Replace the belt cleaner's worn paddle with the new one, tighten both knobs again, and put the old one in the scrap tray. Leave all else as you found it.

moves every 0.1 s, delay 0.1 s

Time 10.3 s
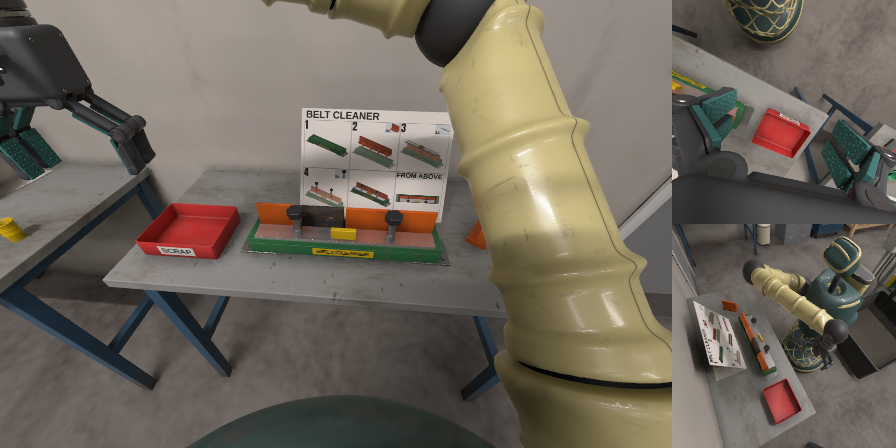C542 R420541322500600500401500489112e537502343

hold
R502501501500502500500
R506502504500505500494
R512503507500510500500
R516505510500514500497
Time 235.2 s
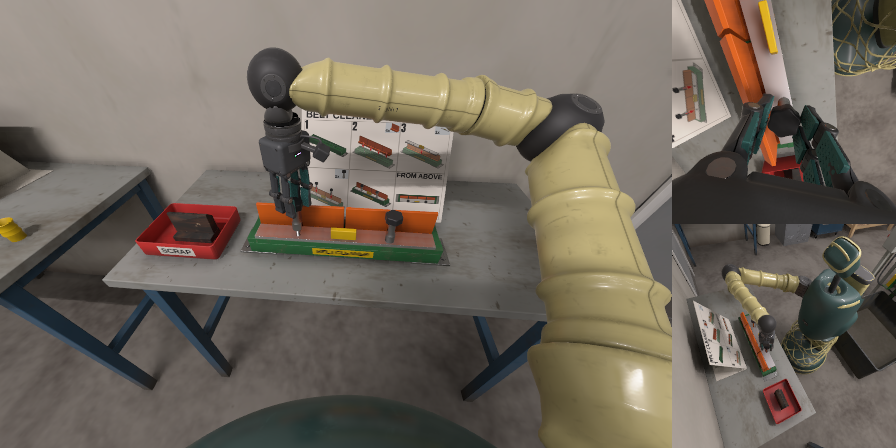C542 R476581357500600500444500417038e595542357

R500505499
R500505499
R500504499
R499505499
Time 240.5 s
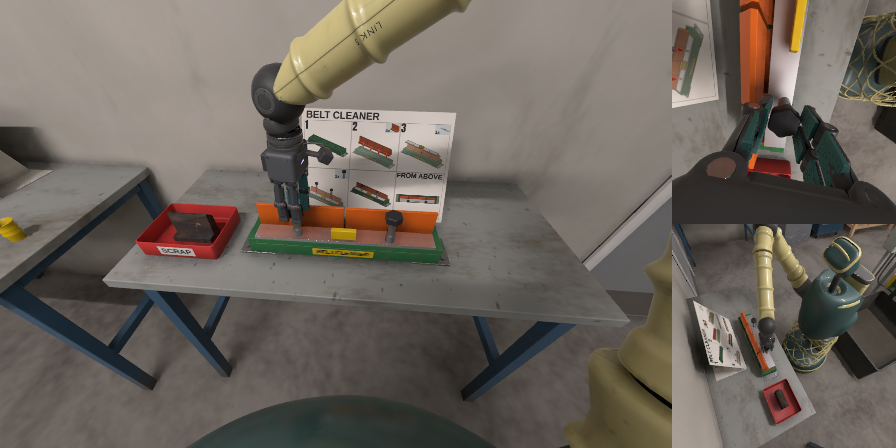C542 R477585357499600501476500403038e572470310

hold
hold
hold
R499499500500498500500
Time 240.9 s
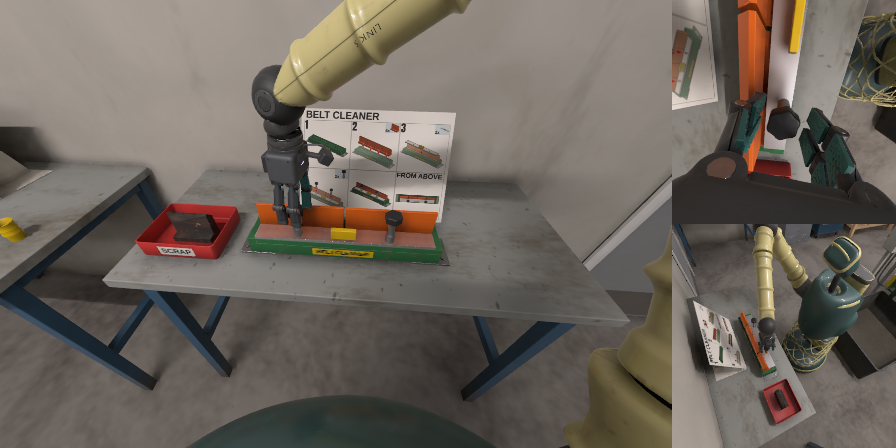C542 R477586357500600500475500403057e571470310

R499499500500494500500
R500499500500486500500
R500499500500471500500e518517519
R500500500500457500500
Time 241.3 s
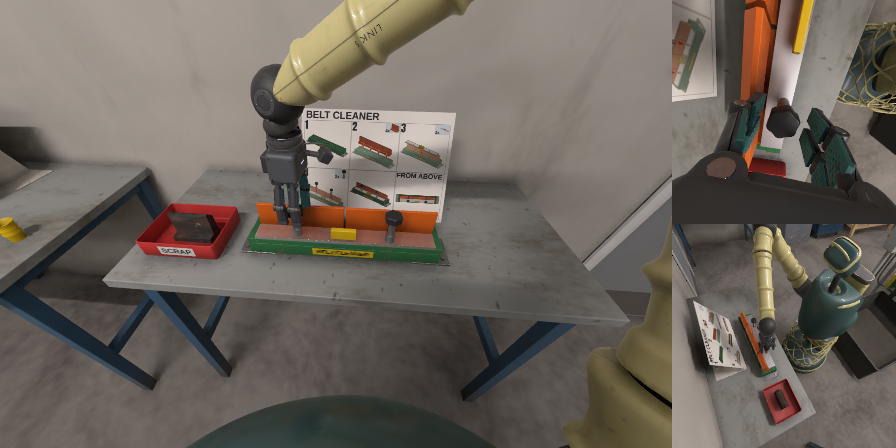C542 R477586357500600501486500401057e573471312

R500501501500450500500
R499501500500449500500
R499500499500449500500
R500500500500449500500
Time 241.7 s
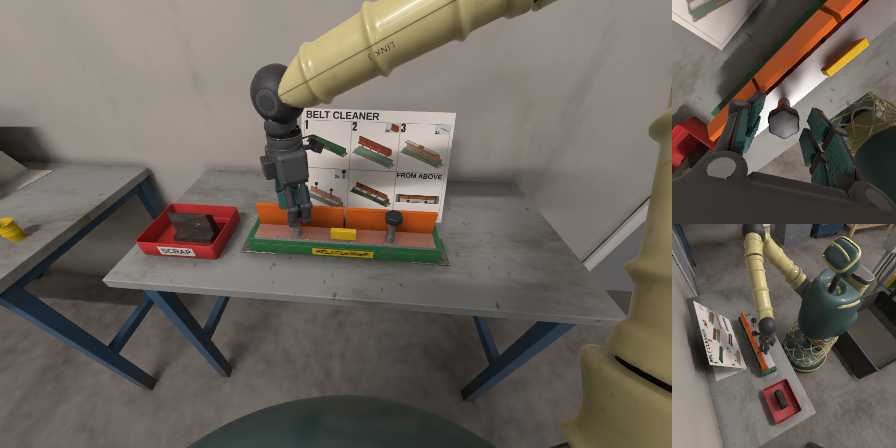C542 R477586357499600500553501415057e583482323

R500500500500449500500
R499501500500449500500
R499501500500449500500
R500500500500449500500e511528519
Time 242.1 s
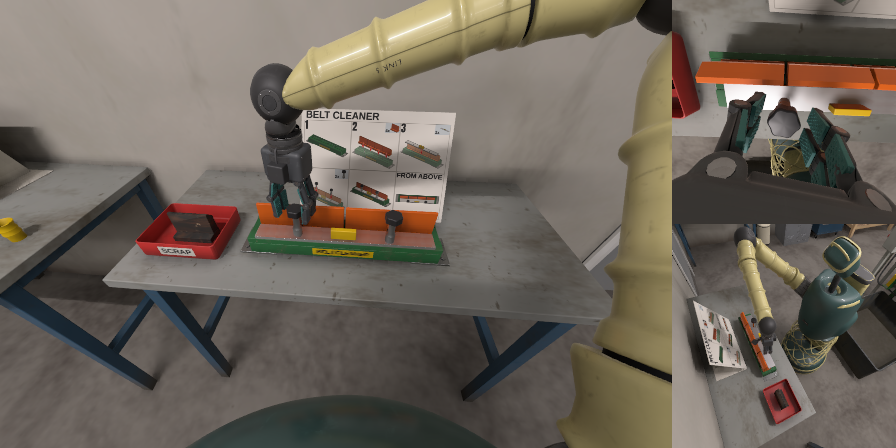C542 R477586357499600500599501486057e591496334

R500500500500448500500
R500501500500448500500
R499501500500449500500
R499500500500450500500
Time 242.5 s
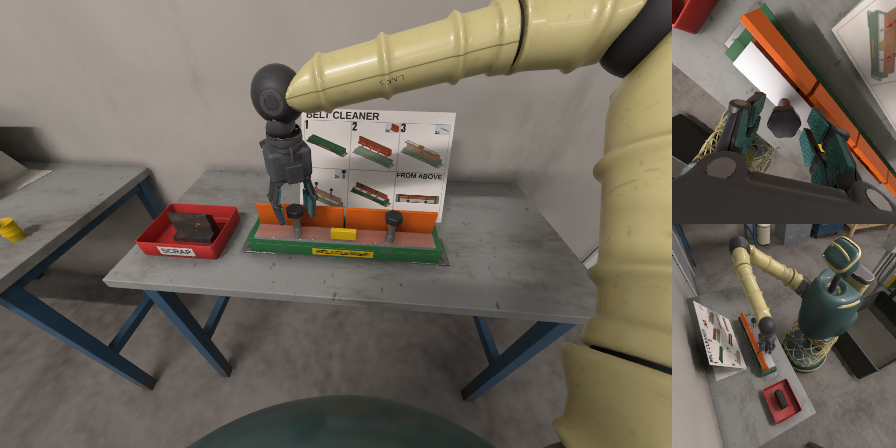C542 R477586358499600500580500559057e594508341

R500500499500449499500e505524514
R500500499500449499500
R500500499500449500500
R500500499500449500500
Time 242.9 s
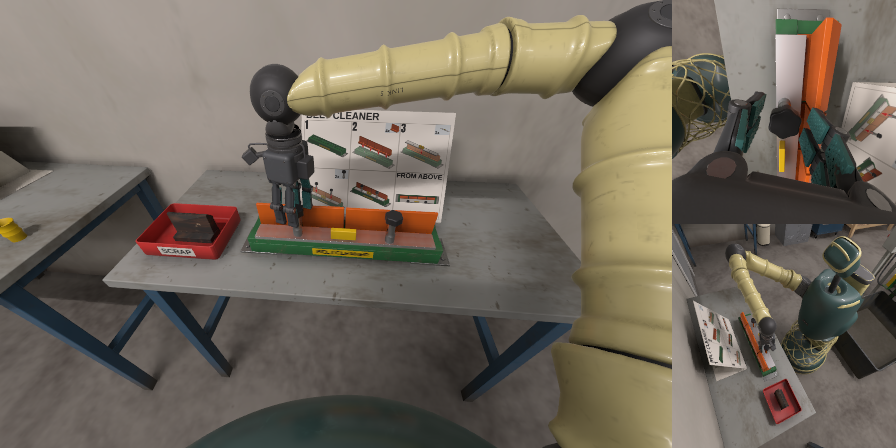C542 R476586358500600500526500597057e595515346

R500500499500449500500
R500500500500449500500e502523510
R500500500500449500500
R500501500500449500500
